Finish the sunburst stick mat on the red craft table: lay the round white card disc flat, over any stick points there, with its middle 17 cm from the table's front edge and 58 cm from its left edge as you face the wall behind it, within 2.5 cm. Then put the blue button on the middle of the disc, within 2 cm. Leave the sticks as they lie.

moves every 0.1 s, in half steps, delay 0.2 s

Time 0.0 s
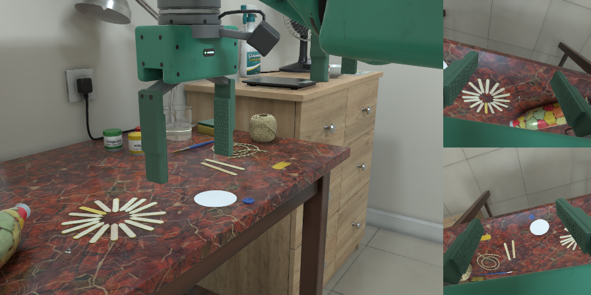C516 R542519402499600500442500419104e615493355 L492540358500600500442500418104e536499278

hold
B500500505
B500500519
B500500538
B500500554
B500500563
B500500566
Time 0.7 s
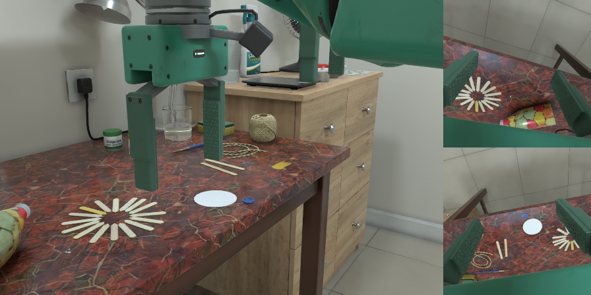C516 R533519398499600500450500414104e611493358 L487540349500600500450500413104e539499274

B500500561
B500500551
B500500535
B500500517
hold
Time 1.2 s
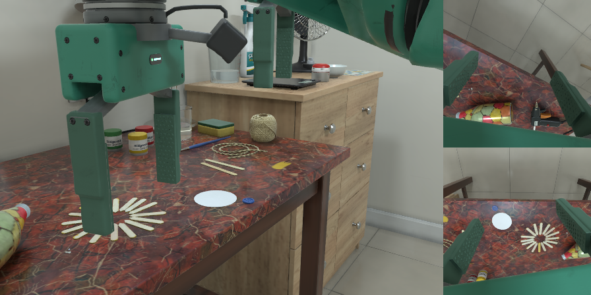C516 R516519387499600500468500405104e600493364 L481540330500600500468500405104e546499266

hold
hold
hold
R499502503500500500484
R496506508
R491512518
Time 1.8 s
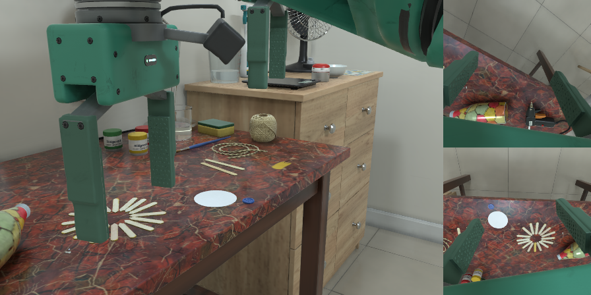C516 R516519387499600500468500405104e600493364 L481540329500600500469500405104e546499266

R485518526
R480524534500498500500
R475532540
R471540546
R469548553
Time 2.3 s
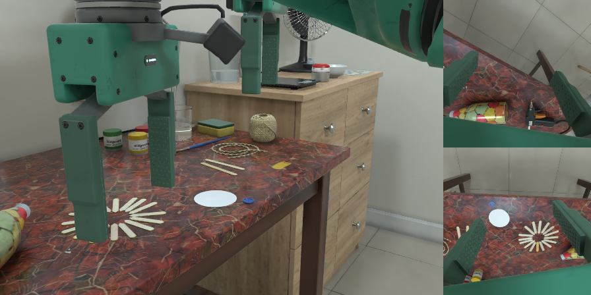C516 R514522391500600500469500405091e597495365 L481540329500600500469500405104e547499266

R468552557501498502500e469520515
R468558557e472512516
R468564555500498500500e470516516 Le500498500
R469568553500498500500
R468568551
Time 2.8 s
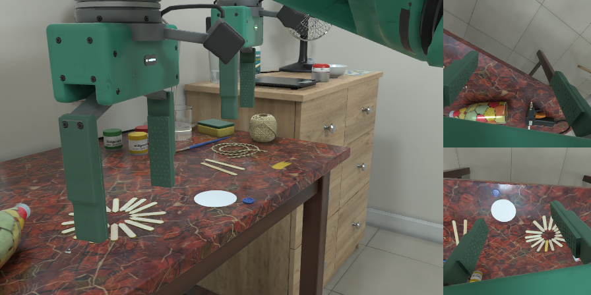C516 R506534404500600500470500405088e588500368 L481540329500600500469500405104e547499266

R470568548503498501500
R475570540503498501500
R482570534
R489568525501498502500
R494560519
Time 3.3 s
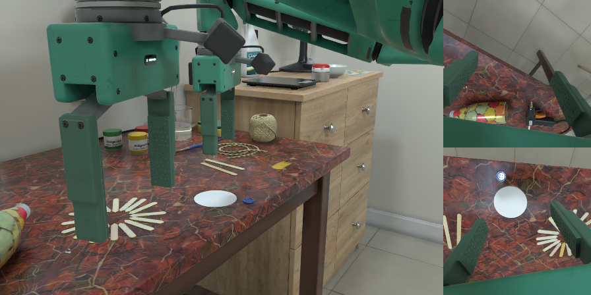C516 R499553417500600500472500404088e580506374 L481540329500600500469500405104e547499266

R496550512
R496540508
R497528503
R500518500
R499510498500498500500
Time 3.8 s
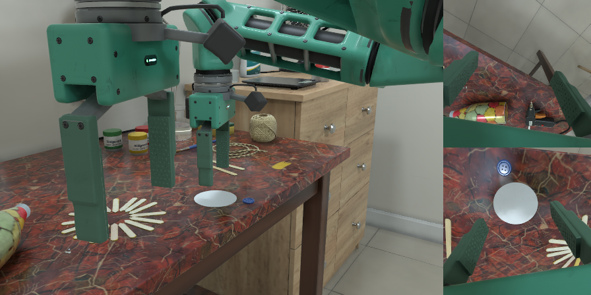C516 R497565421500600500473500404088e579509375 L481540329500600500469500405104e547499266

hold
R500500500
hold
hold
hold
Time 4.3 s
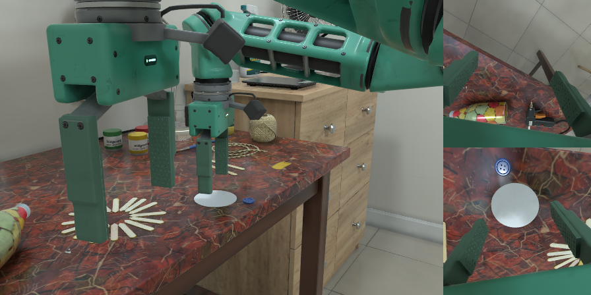C516 R497567420500600500473500404088e579510375 L481540329500600500469500405104e547499266

hold
R500506500
R501510502501502502500
R503512501
R503512501
R501512502
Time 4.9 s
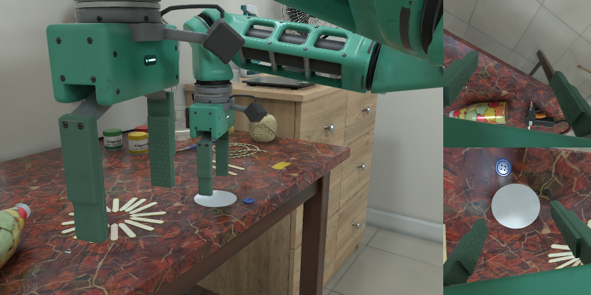C516 R497568421499600500473500404088e579510375 L481540329500600500469500405104e547499266

R501512502
R500512500
R500514500
R500512500
R498512501
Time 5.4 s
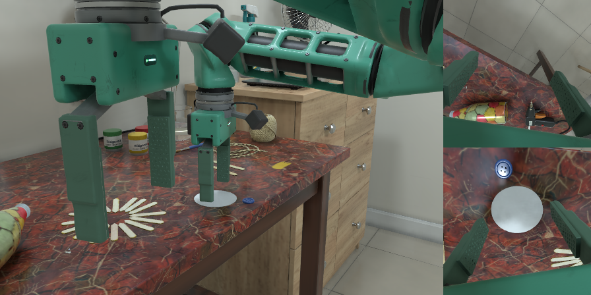C516 R497572421499600500472500404088e580511374 L481540329500600500469500405104e547499266

R501510502
R500508500
hold
R500504500
hold
